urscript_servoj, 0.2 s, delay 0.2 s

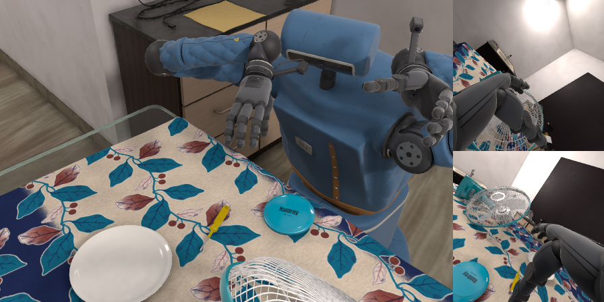R joints 134 21 -62 127 62 -90 79, 523 42 940, 34 29 -89, 79 42 44, 96, tips 17 -28 115, 31 123 112, 6 124 113, -20 122 112. L joints 32 126 59 143 -116 104 4, 483 305 1137, 99 -9 14, -10 -100 0, 96, tips 17 13 122, 29 -106 124, 6 -107 125, -18 -107 121. Torso joints 30. Camera 1067 548 1501, -53 -58 -62, -74 67 0
servoj([2.3349, 0.3596, -1.0865, 2.2146, 1.0861, -1.5726, 1.3719]) # right
rq_move(0) # right
set_thumb([0.017, -0.028, 0.115]) # right
set_index([0.031, 0.123, 0.112]) # right
set_middle([0.006, 0.124, 0.113]) # right
set_ring([-0.020, 0.122, 0.112]) # right
servoj([0.5563, 2.1908, 1.0291, 2.5030, -2.0200, 1.8100, 0.0782]) # left
rq_move(0) # left
set_thumb([0.017, 0.013, 0.122]) # left
set_index([0.029, -0.106, 0.124]) # left
set_middle([0.006, -0.107, 0.125]) # left
set_ring([-0.018, -0.107, 0.121]) # left
set_torso([0.030])

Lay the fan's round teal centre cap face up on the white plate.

servoj([2.2410, 0.3141, -1.1547, 2.2055, 1.0835, -1.3814, 1.1602]) # right
set_thumb([0.017, -0.027, 0.115]) # right
set_index([0.031, 0.120, 0.114]) # right
set_middle([0.006, 0.122, 0.115]) # right
set_ring([-0.020, 0.120, 0.113]) # right
